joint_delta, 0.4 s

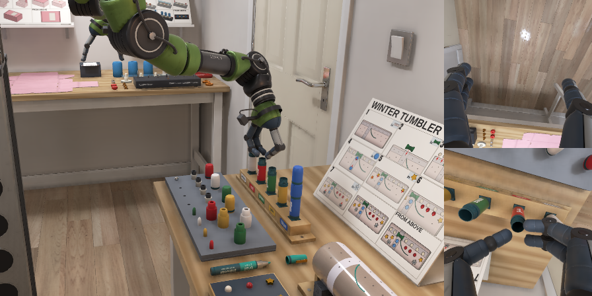R joints -18 17 62 -40 -83 -80, 549 -142 90, 0 0 -100, -26 97 0, 14, tips 0 -16 129, 12 15 131, -12 15 130. L joints 65 31 64 -38 -110 -74, 253 741 238, 0 0 -100, -100 0 0, 126, tips 0 75 145, 12 -74 147, -12 -74 147. Torso joints 841. Base. Camera 22 -1178 519, 34 88 -33, 93 -36 2

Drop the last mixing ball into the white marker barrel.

R500494523501487489501t500500500i500500500m500501500 B500500500
